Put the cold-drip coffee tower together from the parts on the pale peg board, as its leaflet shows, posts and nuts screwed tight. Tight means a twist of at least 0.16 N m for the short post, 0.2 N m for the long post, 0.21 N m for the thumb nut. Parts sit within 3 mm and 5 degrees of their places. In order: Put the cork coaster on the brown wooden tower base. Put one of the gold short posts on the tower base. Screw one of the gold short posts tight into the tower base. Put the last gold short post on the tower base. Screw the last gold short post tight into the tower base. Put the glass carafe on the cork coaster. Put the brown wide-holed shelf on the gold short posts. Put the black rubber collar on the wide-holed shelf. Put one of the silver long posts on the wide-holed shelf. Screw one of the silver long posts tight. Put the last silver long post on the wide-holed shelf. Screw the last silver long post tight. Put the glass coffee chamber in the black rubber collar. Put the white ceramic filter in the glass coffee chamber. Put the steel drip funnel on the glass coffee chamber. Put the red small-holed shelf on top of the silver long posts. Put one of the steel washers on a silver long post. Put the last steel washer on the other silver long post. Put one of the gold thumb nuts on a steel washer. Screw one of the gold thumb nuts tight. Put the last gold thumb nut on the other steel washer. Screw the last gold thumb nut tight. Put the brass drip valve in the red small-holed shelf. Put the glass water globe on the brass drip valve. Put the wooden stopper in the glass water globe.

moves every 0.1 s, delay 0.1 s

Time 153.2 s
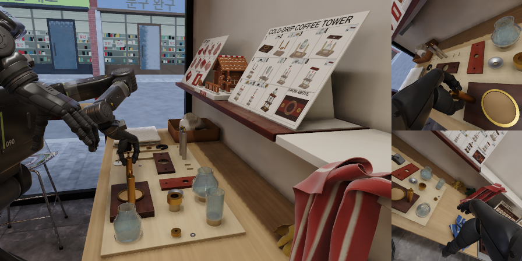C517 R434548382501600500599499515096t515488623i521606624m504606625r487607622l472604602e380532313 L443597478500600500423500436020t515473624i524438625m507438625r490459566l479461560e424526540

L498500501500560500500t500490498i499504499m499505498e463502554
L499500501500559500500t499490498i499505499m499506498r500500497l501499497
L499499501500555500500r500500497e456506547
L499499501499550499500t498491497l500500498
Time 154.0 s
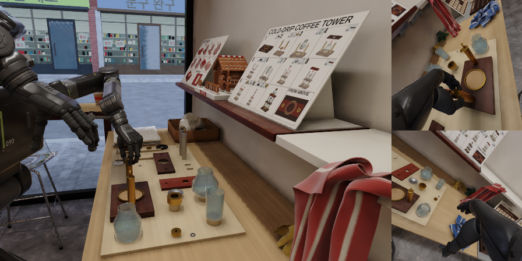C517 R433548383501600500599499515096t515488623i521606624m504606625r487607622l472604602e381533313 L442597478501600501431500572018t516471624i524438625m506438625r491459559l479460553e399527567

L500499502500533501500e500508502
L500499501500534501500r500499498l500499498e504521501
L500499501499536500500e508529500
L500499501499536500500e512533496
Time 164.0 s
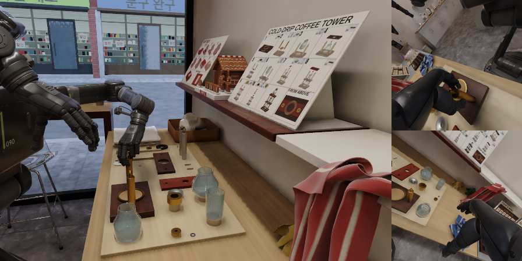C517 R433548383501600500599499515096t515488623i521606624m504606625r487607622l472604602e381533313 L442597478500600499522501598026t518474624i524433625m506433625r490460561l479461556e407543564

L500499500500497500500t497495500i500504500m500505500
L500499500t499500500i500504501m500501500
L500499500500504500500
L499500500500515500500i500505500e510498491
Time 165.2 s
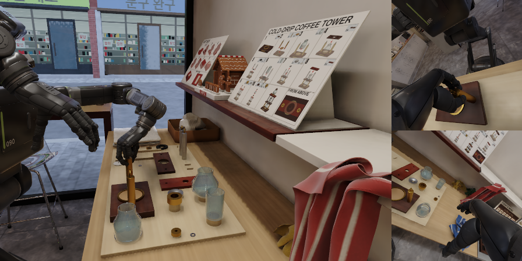C517 R434548383501600500599499515096t515488623i521606624m504606625r487607622l472604602e381533313 L442597478500600500585501553013t525467624i525439625m504441624r490459561l479460555e421544549

Lt490472488m501511495r500499497l500499498
Lt488472488r500499497l500499498
L499499499
Lt495482494i499511497m501507497r500500499
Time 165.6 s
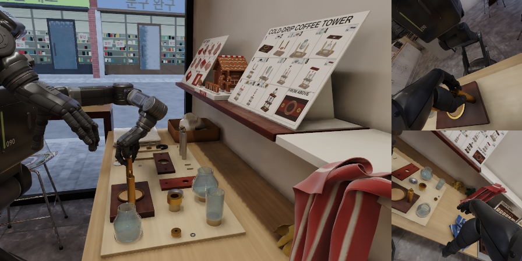C517 R434548383501600500599499515096t515488623i521606624m504606625r487607622l472604602e381533313 L442597478500600499587501549013t525467624i523439625m504440624r490459557l478459552e421544549

Lt498496499i500503499m500502499r500500501l500500501
Lt500501500i500499500m500499500
Lt499501500i499498500m500498500
Lt499501500i499498500m500498500
Lt499502500i500498500m500497500
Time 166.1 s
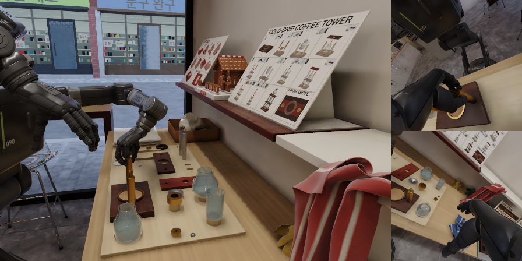C517 R434548383501600500599499515096t515488623i521606624m504606625r487607622l472604602e381533313 L442597478500600499587501549018t526470624i523436625m504438624r490459558l478459553e421544548

Lt496506500i500495500m500494500r500500502l500500501
Lt491506500m501494501r500502503l501502503
Lt491504500i500497500r500502504l500501503
Lt494501500m501498501r500502503
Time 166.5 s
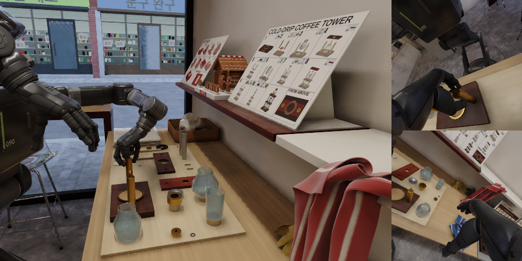C517 R434548383501600500599499515096t515488623i521606624m504606625r487607622l472604602e381533313 L442597478500600499587501549029t518476624i523432625m505432625r490460561l478460556e421544548

L499496501r500500502l500500502
L499487501m501499500r500500502
L500478501t499500500l501500502
L499472501r500500502e500486499
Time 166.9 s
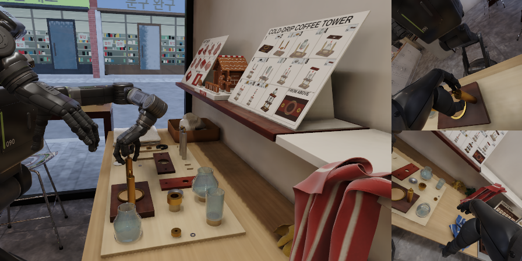C517 R434548383501600500599499515096t515488623i521606624m504606625r487607622l472604602e381533313 L442593478500600499587501549030t516476624i523431625m506431625r490461564l478460558e421542548

L499471501i501499500r500499501e499485500
L499476501r500499501l500501501e499488500
L499482500r500499501
L499488500
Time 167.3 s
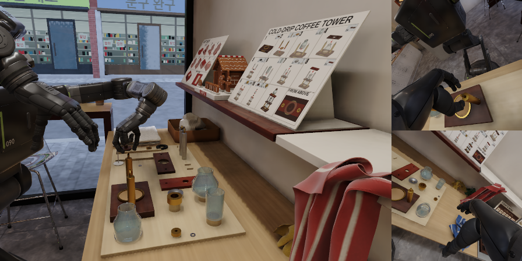C517 R434548383501600500599499515096t515488623i521606624m504606625r487607622l472604602e381533313 L442583478500600499587501549030t515476624i524431625m506431625r490460566l478461559e421537548

L499494500
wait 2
L499499501
hold
Ri501500500r500487501l500497502
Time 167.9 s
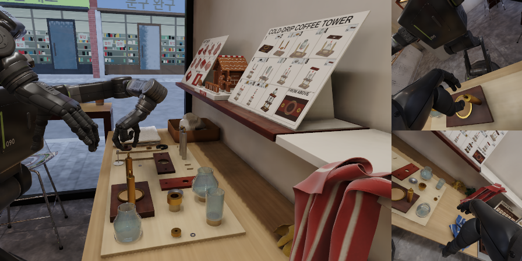C517 R434548383501600500599499515096t515488623i521606624m504606625r487607622l472604602e381533313 L442581478500600499587501549030t515476624i524430625m506431625r490460566l478461560e421536548

Ri502500500m501500500r500460494l502476507
Ri502500500m502500500r502440468l506444494
Rr503451451l507440465
Rr503477455l504464454
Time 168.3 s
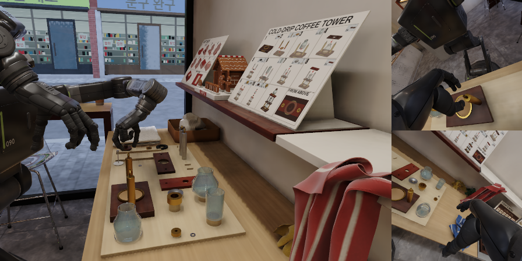C517 R434548383501600500599499515096t515488623i523606624m506606625r489544591l477547595e381533313 L442581478500600499587501549030t515476624i524430625m506431625r490460566l478461560e421536548

Rl501493468
Rr500500492l500501487
Rr500501497l501501495
L499490503500497500500
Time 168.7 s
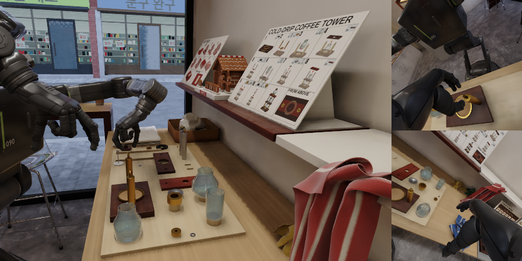C517 R434548383501600500599499515096t515488623i523606624m506606625r490540567l479539561e381533313 L442581478500600499587501549030t515476624i524430625m506431625r490460566l478461560e421536548

Rr500500499 L498479505500491500500
L497480512500479499500
L494491519500464500500e467497537
L494498524500455500500e456500544
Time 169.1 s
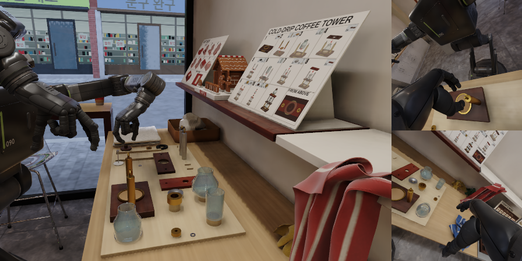C517 R434548382501600500599499515096t515488623i523606624m506606625r490540566l479539560e381533313 L441575482500600500568500573030t515476624i524430625m506431625r490460566l478461560e413534557

L494501526499453500500e451502542
L494502525499453500500e448503538
L493504524500454500500e448505532
L494503523500453500500e448506527
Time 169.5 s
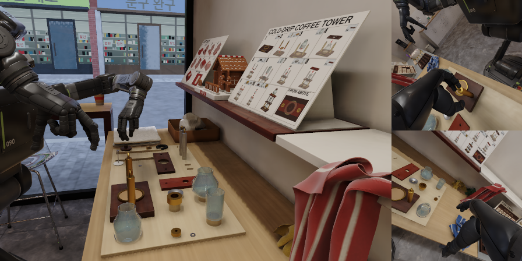C517 R433548383501600500599499515096t515488623i523606624m506606625r490540566l479539560e381533313 L439577493501600500506500600030t515476624i524430625m506431625r490460566l478461560e392535573

L494503523500453500500
L494503522500453500500
L494503522500453500500
L495502519499460500500
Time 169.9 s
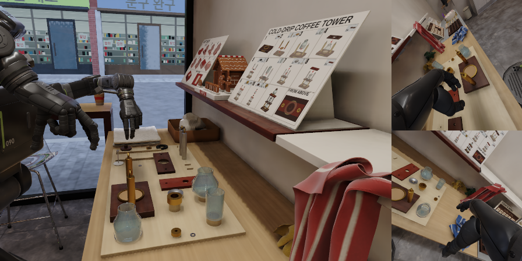C517 R433548383501600500599499515096t515488623i523606624m506606625r490540566l479539560e381533313 L436578503501600500441500581030t515476624i524430625m506431625r490460566l478461560e373539581

L496501515500468500500
L498500508500480500500
hold
L501500500
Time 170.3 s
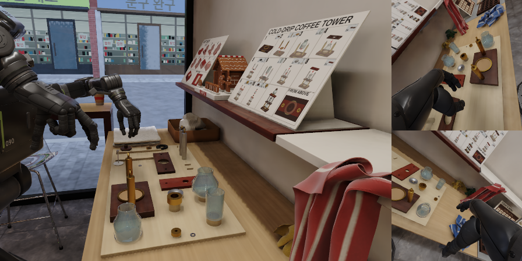C517 R433548383501600500599499515096t515488623i523606624m506606625r490540566l479539560e381533313 L435579507501600500419501558030t515476624i524430625m506431625r490460566l478461560e367541582

hold
hold
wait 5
R500500501501500501500
R499502505503501502500
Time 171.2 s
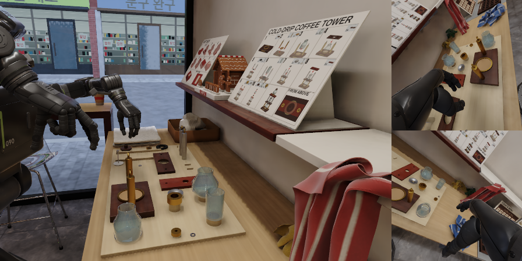C517 R433548383501600500599499515096t515488623i523606624m506606625r490540566l479539560e381533313 L435579507501600500419501559030t515476624i524430625m506431625r490460566l478461560e367541582

R498503509506502503500
R497505512509503505500
R495506516513504507500e497501499
R494506520516506510500e498499499
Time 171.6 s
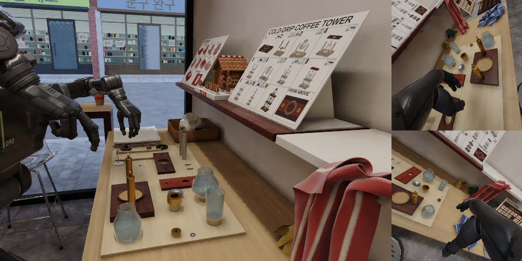C517 R432550388495599511599504512096t515488623i523606624m506606625r490540566l479539560e381533313 L436579507501600500419501559030t515476624i524430625m506431625r490460566l478461560e367541582

R492505523519507512500e499501500 L500499499
R491505527522509515500e499501500
R489505529524512518500e498503499
R489502530526514521500e498502500
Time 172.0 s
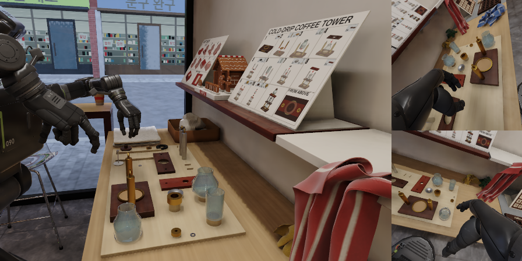C517 R428552399480589540598521503096t515488623i523606624m506606625r490540566l479539560e381534313 L436579507501600500419501559030t515476624i524430625m506431625r490460566l478461560e367541582

R489499531527516525500e498501500 L500500500
R490495530528519528500e499502500
R492492529529521532500e500504499
R496489527529522537500e499503499 Le500500500
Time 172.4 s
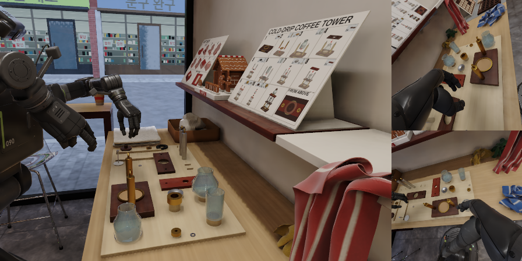C517 R422551414467555577582557495096t515488623i523606624m506606625r490540566l479539560e380535313 L436579507501600500419501559030t515476624i524430625m506431625r490460566l478461560e367541582

R500486524529524541500e499502498
R506485520528526544500e499503498
R511486516528527548500e499503499
R517488511527527551500e499503499
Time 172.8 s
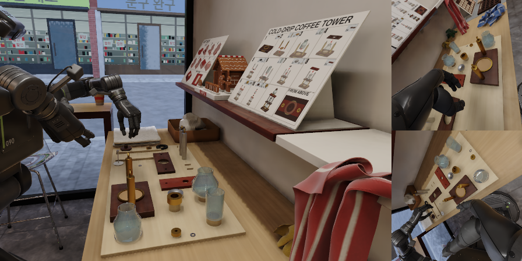C517 R424543426484499599533594506096t515488623i523606624m506606625r490540566l479539560e380536312 L436579507501600500419501559030t515476624i524430625m506431625r490460566l478461560e367541582

R522491505526527553500e498503498
R526497500526527555500e498503499
R529502496526527557500e498503499
R531509491525527557500e497502498
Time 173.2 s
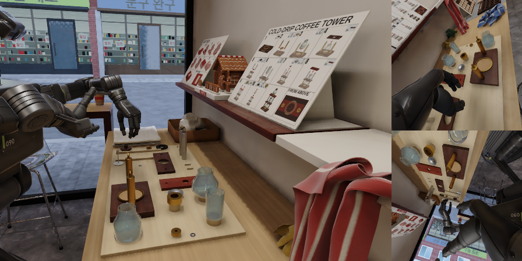C517 R436539427539470587467583544096t515488623i523606624m506606625r490540566l479539560e379537312 L436579507501600500419501559030t515476624i524430625m506431625r490460566l478461560e367541582

R531515487525526556500
R529521484525526556500
R526527482525525554500
R524532481525525553500
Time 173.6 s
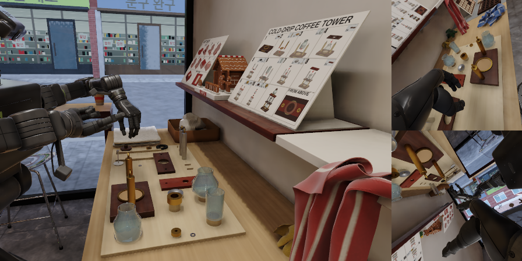C517 R451547421584497554447519583096t515488623i523606624m506606625r490540566l479539560e378538312 L436579507501600500419501559030t515476624i524430625m506431625r490460566l478461560e367541582

R520535480524525550500
R515536480523524547500
R511537479522524544500
R507537480520524540500e498502499
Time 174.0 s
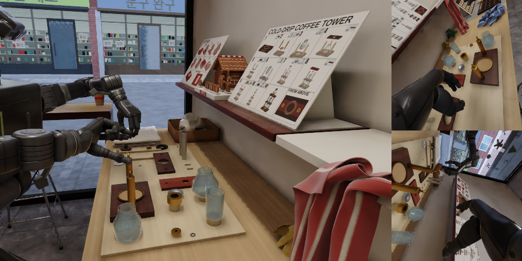C517 R459564411584546530489460591096t515488623i523606624m506606625r490540566l479539560e378540311 L436579507501600500419501559030t515476624i524430625m506431625r490460566l478461560e367541582

R504535481518523536500e498501499
R501533482517522532500e499500500
R499531484515521528500e499500499
R498526486513519524500
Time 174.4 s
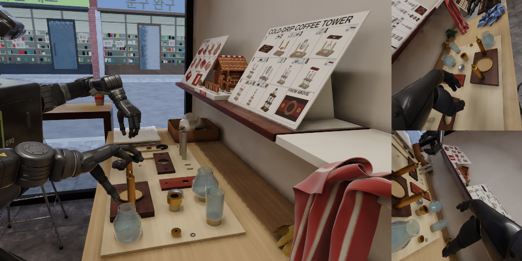C517 R460581402560577523543445572096t515488623i523606624m506606625r490540566l479539560e377540311 L436579507501600500419501559030t515476624i524430625m506431625r490460566l478461560e367541582

R497522488510516520500
R496518489508513516500
R496514492506510512500
R497510495504508509500e501498500
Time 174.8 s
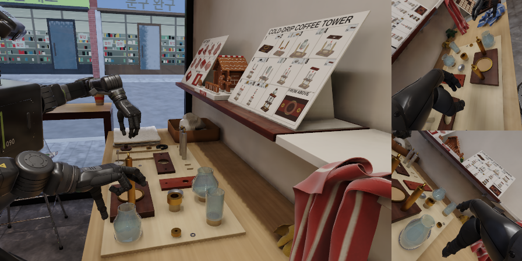C517 R458590397542588524571452551096t515488623i523606624m506606625r490540566l479539560e376541311 L436579507501600500419501559030t515476624i524430625m506431625r490460566l478461560e367541582

R499506497502505505500e502495500
Re501497500
R500500500500500501500
hold
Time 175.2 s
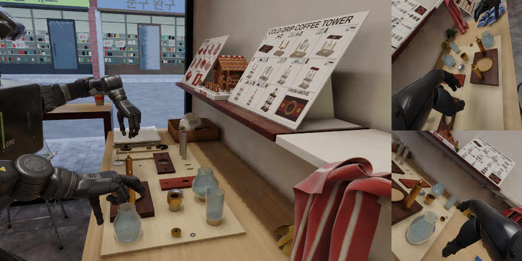C517 R457593396538589524577455546096t515488623i523606624m506606625r490540566l479539560e377540311 L436579507501600500419501559030t515476624i524430625m506431625r490460566l478461560e367541582

hold
hold
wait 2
R501499501
hold
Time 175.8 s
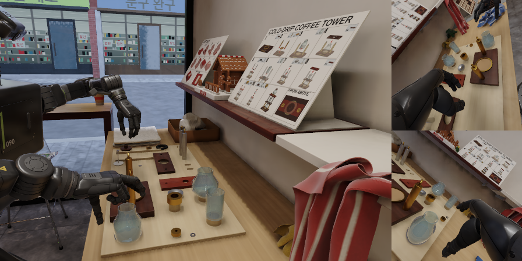C517 R457593396537590524577456546096t515488623i523606624m506606625r490540566l479539560e377540311 L436579507501600500419501559030t515476624i524430625m506431625r490460566l478461560e367541582

hold
hold
R500498508496498504500t500505501i500492501m500495500
R501496518492496510500t500510501i500486501m500489500
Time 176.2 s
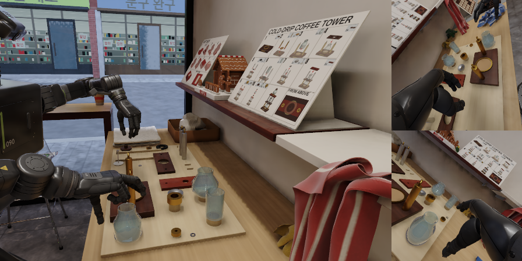C517 R457593397535591523578458547096t515489623i523603625m506605625r490540566l479539560e379539312 L435579506501600500419501559030t515476624i524430625m506431625r490460566l478461560e367541582

R502493530487494517500t500511501i501486500m500488500
R501495536484493521500t500511500i501496500m500489500
R500501533485493519500t500505500i500497500m500495500e548457543
R499508525488494515500t500501500m501500500e537481535
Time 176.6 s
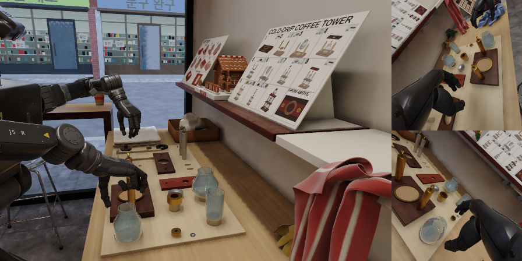C517 R457592410508600505579490560074t515502624i524591625m506591625r490540566l479539560e400520327 L436579507501600500419501559030t515476624i524430625m506431625r490460566l478461560e367541582

R498513513494497508500t500506500i500495500m500498500r500500499l500500499
R498514503t500502500i500499500m500498500r499500500
R499509498t500506500i500498500m500497500r500500499
R499504499500500500500t500499500i500502500m500499500r500500501
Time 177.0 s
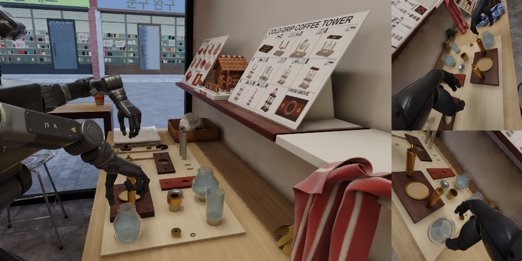C517 R456598413501600500578500563068t515506624i524588625m506590625r490540566l479539559e406520331 L436579507501600500419501559030t515476624i524430625m506431625r490460566l478461560e367541582

hold
hold
R500499499
hold
R500501499
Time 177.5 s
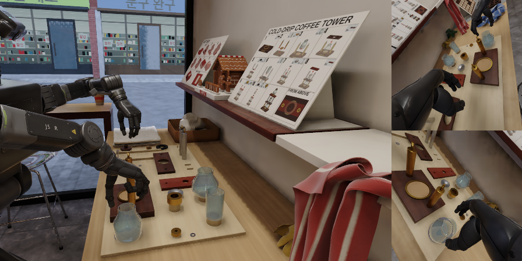C517 R456598413501600499578500563070t515505624i524589625m506589625r490540566l479539559e406520332 L436579507501600500419501559030t515476624i524430625m506431625r490460566l478461560e367541582

R500507499
R499515500e504514498
R499518500e505521497
R499517499
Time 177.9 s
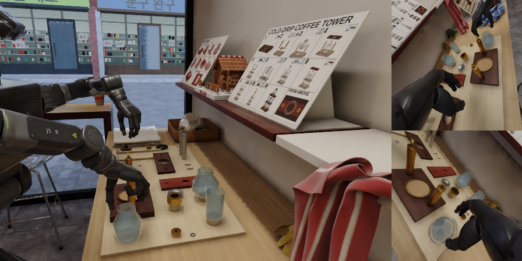C517 R456602414501600499578500563070t515505624i524589625m506589625r490540566l479539559e407526331 L436579507501600500419501559030t515476624i524430625m506431625r490460566l478461560e367541582

R499509499
hold
R499499500
Rt500503500i500497500m500497500
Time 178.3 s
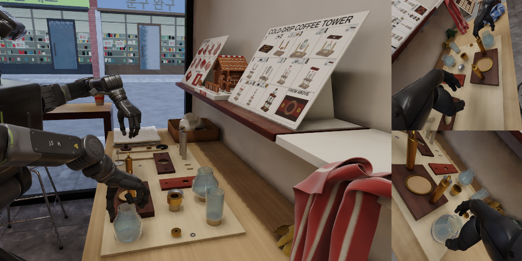C517 R456606413501600499578500563070t515505624i524589625m506589625r490540566l479539559e408528331 L436579507501600500419501559030t515476624i524430625m506431625r490460566l478461560e367541582

Rt500505500i500495500m500495500
Rt500505500i500495500m500495500
Rt500505500i500495500m500495500
Rt500504500i500495500m500495500
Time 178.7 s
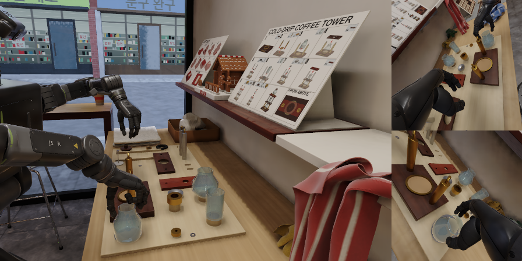C517 R456606413501600499578500563059t515510624i524584625m506583625r490540566l479539559e408528331 L436579507501600500419501559030t515476624i524430625m506431625r490460566l478461560e367541582

Rt500504500i500495500m500495500
Rt500504500i500495500m500495500
Rt500504500i500495500m500495500
Rt500504500i500495500m500495500
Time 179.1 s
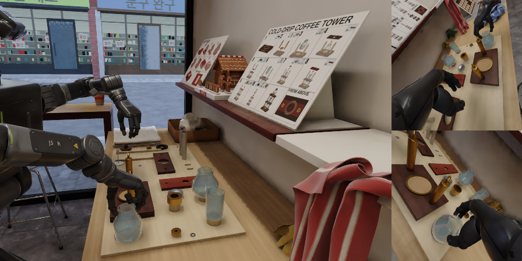C517 R456606413501600499578500563048t515515624i524577625m506577625r490540566l479539559e408528331 L436579507501600500419501559030t515476624i524430625m506431625r490460566l478461560e367541582

Rt500504500i500495500m500495500
Rt500503500i500499500m500499500r500500499
Rt500510499i499496500m500497499r500500498l500500499
Rt501517498i499493499m500494498r500500497l500500497
Rt501517497m500492498r500500497l501500497
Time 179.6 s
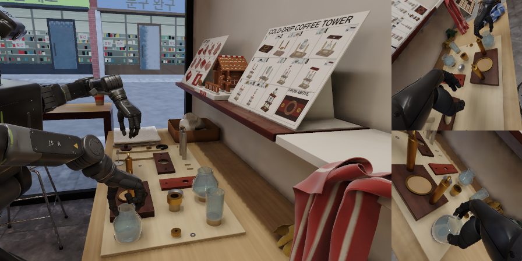C517 R456606413501600499578500563044t515517625i524576626m506575625r490540565l479539558e408528331 L436579507501600500419501559030t515476624i524430625m506431625r490460566l478461560e367541582

Rt501519496i499490498m500490497r500500497
Ri499489498r500500497l501501498
Rr500500497l500500498
Ri499490498r500500497l500500498
Rr500500497l500500498
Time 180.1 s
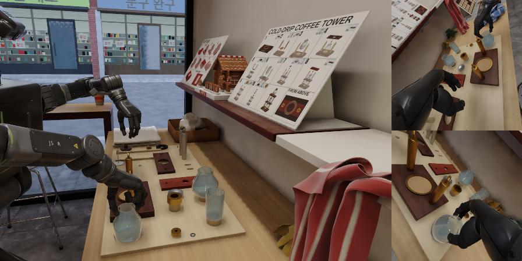C517 R456606413501600499578500563043t515517624i524575626m506575625r490540560l479540555e408528331 L436579507501600500419501559030t515476624i524430625m506431625r490460566l478461560e367541582

R499497499
R499487500t502518497r500501498l500501498
R496475502
R481471510
